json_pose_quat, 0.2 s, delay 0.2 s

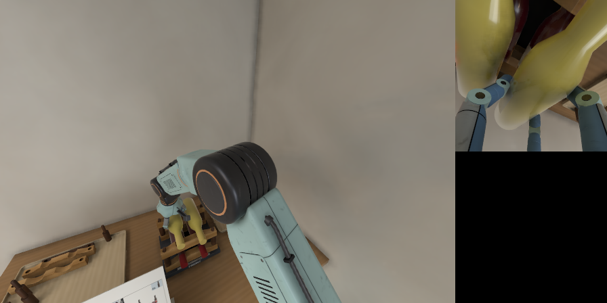R 612 151 182, 36 0 -93, 0 100 0, 65, tips 0 -37 154, 28 25 151, -37 29 152. Base. Camera 51 169 743, 80 -41 -44, -45 -89 0
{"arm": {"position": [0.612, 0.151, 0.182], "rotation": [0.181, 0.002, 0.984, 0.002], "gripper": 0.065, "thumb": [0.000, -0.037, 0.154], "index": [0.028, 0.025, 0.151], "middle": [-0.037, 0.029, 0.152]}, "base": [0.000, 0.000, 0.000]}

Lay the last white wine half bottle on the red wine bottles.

{"arm": {"position": [0.611, 0.151, 0.178], "rotation": [0.184, 0.002, 0.983, 0.001], "gripper": 0.051, "thumb": [0.000, -0.010, 0.147], "index": [0.017, 0.007, 0.147], "middle": [-0.029, 0.015, 0.151]}}
